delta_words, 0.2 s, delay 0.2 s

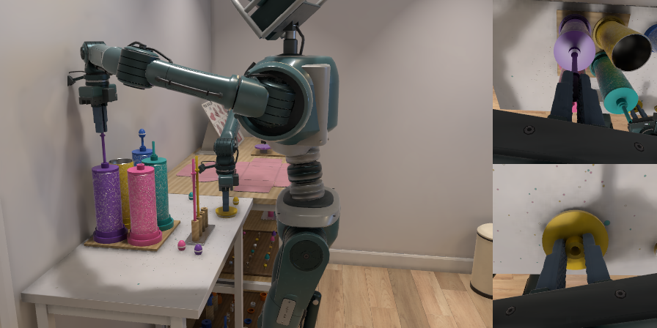R -71 556 1548, 0 100 0, -7 0 100, 20. L -411 243 1332, 1 100 0, 34 0 94, 7. Base. Camera 587, 0 25 97, 100 0 0

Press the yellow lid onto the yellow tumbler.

R right 0 tipaway 0 close 11 L left 1 down 70 tipaway 0 close 7 B500500500
